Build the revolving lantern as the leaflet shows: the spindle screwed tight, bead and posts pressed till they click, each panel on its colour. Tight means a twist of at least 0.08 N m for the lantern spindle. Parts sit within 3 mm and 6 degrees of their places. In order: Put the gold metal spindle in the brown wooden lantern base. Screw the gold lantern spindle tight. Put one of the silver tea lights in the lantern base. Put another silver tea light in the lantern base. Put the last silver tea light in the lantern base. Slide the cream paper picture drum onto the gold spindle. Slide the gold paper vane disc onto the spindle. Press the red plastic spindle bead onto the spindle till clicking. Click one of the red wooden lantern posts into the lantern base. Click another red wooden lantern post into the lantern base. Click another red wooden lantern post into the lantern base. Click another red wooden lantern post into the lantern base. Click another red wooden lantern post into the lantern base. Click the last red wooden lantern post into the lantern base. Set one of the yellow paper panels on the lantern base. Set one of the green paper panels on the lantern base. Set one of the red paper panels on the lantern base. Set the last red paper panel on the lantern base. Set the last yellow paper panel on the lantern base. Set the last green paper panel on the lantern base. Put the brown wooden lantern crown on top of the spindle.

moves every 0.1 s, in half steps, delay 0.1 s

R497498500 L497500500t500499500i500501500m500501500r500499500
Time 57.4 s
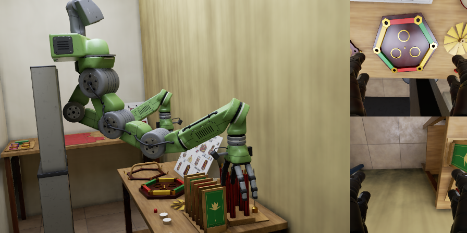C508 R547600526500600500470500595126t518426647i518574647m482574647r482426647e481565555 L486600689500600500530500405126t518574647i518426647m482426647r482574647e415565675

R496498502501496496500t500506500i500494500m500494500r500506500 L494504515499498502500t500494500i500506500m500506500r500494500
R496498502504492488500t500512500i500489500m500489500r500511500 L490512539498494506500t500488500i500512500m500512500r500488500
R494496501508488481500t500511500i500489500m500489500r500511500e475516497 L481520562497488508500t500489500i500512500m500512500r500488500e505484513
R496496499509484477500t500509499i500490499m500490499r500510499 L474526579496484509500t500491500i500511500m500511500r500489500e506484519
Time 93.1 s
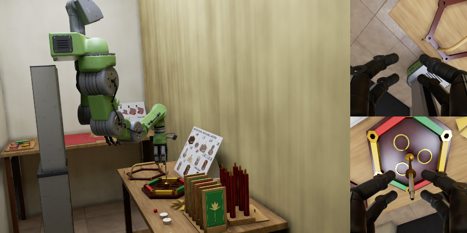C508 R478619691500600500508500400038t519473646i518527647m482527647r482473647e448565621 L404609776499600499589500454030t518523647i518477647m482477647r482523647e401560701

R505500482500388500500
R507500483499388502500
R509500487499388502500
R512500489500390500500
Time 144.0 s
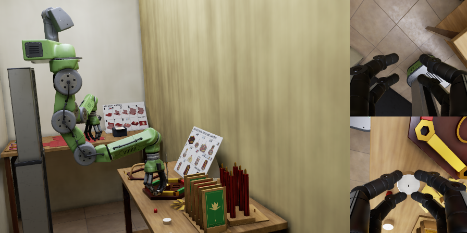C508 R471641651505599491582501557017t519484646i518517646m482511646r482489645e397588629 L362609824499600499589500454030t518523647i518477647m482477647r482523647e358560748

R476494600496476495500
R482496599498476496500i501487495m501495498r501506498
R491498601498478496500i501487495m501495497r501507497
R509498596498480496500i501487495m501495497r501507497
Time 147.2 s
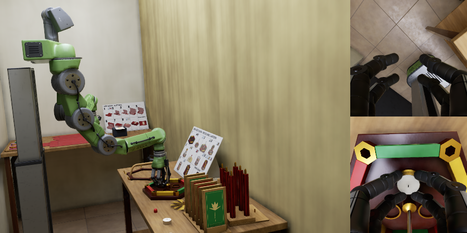C508 R476650694501600499562500579016t519484646i518516645m482511645r482489645e415583647 L361609824499600499589500454030t518523647i518477647m482477647r482523647e358560748

Rt499507497i502490496m502497499r502504498
Rt500502499i501497499m501499499r501502499
Rt500499500i500501500m500501500r500499500
Rt500499500i500501500r500499500
Rt500498500i500502500m500502500r500498500
Rt500498500i500503500m500503500r500498500
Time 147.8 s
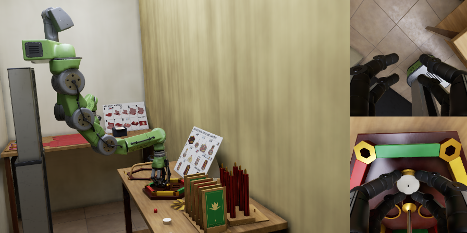C508 R477650694502600499562500579019t519482646i518517645m482512645r482487645e415583646 L362609824499600499589500454030t518523647i518477647m482477647r482523647e358560748

R498498499t500494500i500507501m500509500r500492500
R497478498t499487500i500515501m500518500r500482500
R492456494500498500500t499489500i500515501m500516501r500482501
R475456483498492499500t499495500i500507501m500510501r500490501
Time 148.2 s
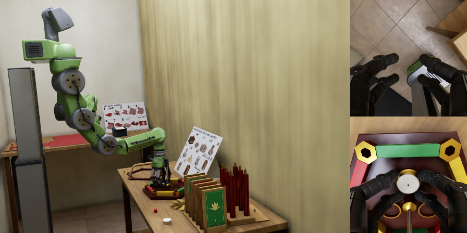C508 R476647693502600499562500579039t519472646i518527646m482524646r482476646e414583646 L362609824499600499589500454030t518523647i518477647m482477647r482523647e358560748

R460468467497486498500i500501501
R455480439496484495500i500498500
R460490414498484496500r500501500
R476496398499486502500
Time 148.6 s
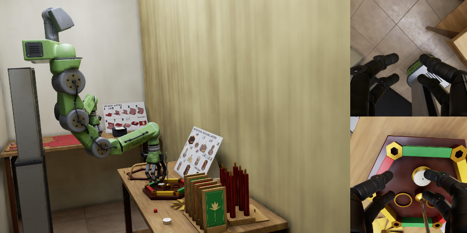C508 R469641684505600498554499584045t518470646i518531647m482530646r482469646e403587637 L361609824499600499589500454030t518523647i518477647m482477647r482523647e358560748

R495498389499488502500
R512504384499492502500
R522510384500496503500
R525510383500498503500
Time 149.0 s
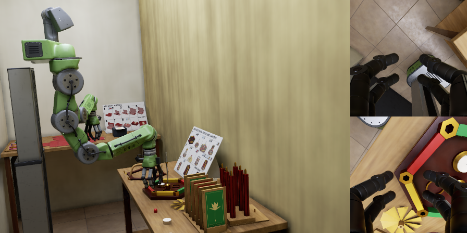C508 R469641661504600499547499588044t518470646i518530646m482530646r482470646e397588629 L361609823499600499589500454030t518523647i518477647m482477647r482523647e358560748

R525508383499498502500
R524504385498498503500
R523502387
R523502390
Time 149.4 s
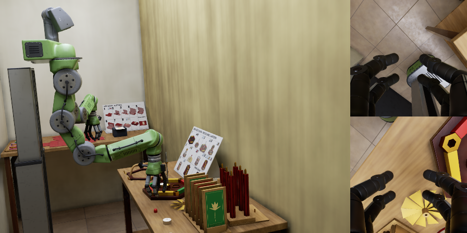C508 R474642637501600500546499589044t518470646i518530646m482530646r482470646e398587626 L362609824500600499589500454030t518523647i518477647m482477647r482523647e358560748

R525504391499500502500
R526506389
R526508386
R523510390
